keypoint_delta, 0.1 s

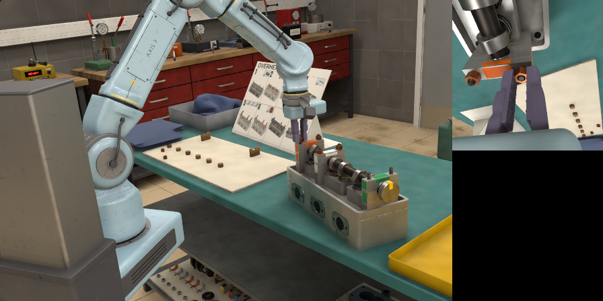R 152 367 1158, 0 100 0, -91 0 -41, 12. Base. Camera 535, -3 32 95, 100 9 0

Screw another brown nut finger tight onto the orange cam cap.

R500500501491500491510500510 B500500500
